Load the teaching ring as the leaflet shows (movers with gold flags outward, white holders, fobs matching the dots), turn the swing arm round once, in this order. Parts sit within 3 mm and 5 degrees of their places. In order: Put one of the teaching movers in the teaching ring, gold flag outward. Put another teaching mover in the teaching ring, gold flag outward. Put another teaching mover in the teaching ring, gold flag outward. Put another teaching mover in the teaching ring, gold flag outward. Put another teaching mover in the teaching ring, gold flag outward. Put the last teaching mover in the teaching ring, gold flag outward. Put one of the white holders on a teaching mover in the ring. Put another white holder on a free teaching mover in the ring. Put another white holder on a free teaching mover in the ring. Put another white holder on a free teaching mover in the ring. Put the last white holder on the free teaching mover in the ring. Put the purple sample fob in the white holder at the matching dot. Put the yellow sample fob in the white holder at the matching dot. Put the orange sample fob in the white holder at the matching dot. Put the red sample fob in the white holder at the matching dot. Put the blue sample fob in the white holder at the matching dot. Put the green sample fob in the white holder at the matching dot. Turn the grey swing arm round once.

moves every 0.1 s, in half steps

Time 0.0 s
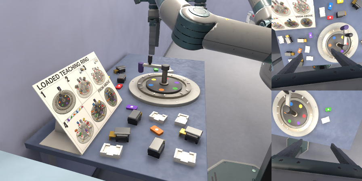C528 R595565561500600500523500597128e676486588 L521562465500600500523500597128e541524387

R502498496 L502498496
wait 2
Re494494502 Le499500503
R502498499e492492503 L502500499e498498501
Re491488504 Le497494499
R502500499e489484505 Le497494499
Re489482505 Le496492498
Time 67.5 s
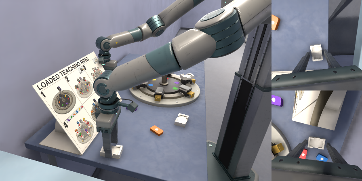C528 R457634504500600500402500521090e531548545 L478634380500600500481500402064e553524370

R504520499 L504524502
R504510499 L502512503
R504504502
hold
L503498501
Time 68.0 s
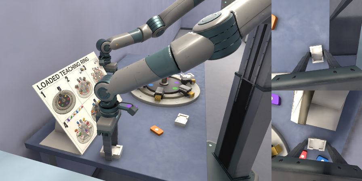C528 R458636504500600500402500521090e531549544 L478636381500600500481500402064e553526373

R504498502500500500475 L503498501500500500475
hold
hold
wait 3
R504488502 L504490502
R506476505500494500500 L507480507500504500500
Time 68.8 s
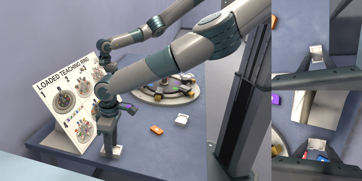C528 R458636504500600500402500521073e531549544 L478636380500600500481500402047e553526373

R518454519500474500500 L516462527500512500500
R533432538500450500500 L532448553500526500500
R556414561500420500500 L551436589500542500500
R574402580499396498500 L567432614500554500500e506450459
R593390596501376497500 L580426637502564499500
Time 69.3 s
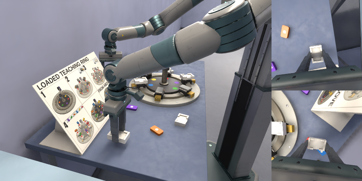C528 R464623511498600500401498485073e534549562 L484627391499600499462499407047e555519364

R606380604501362497500 L589424650502570499500
R616370602501354497500 L592430655501574497500
R628366594502350496500 L590438656501576497500
R633372583502350496500 L590458659501578497500
R637386576502350496500 L591478661501578497500
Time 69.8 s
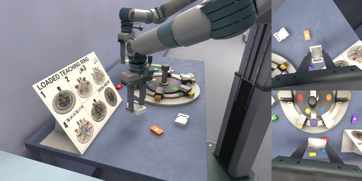C528 R489596531497600500466499406073e541538596 L503614425499600500419499441047e553511363

R639416567502350496500 L591492661501578497500
R642450558501352494500 L592496658502578499500e452508582
R635504548501364494500 L592496658502576499500
R622554540502382496500 L592498658502576499500
R590594528501414497500 L590500659502576499500
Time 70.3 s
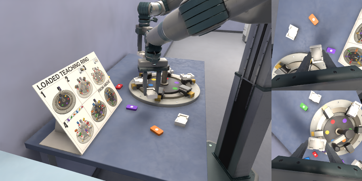C528 R512592541499600500549501413073e552526617 L519614453500600500401500485047e544513379

R556612517499448498500 L587502654500574500500
R529614507499474498500 L575502633500564500500
R514606500 L561504603500550500500
R509584496 L540510565502532499500
R507558495 L523516533502518499500
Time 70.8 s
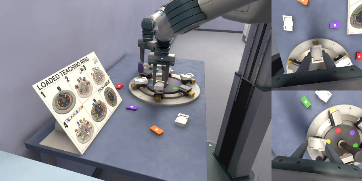C528 R519613544501600500568499427073e558533618 L533615478500600499403500526047e537516399

R505534497 L511518512
L507516503
L503510501
hold
R502498499
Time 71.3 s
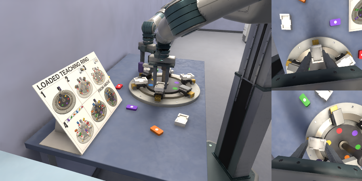C528 R520618543500600500568500427073e559535617 L534618480500600500404500529047e537518401

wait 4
R501498497 L502498496
R501498494
L504498495
R502496496 L502498496
hold
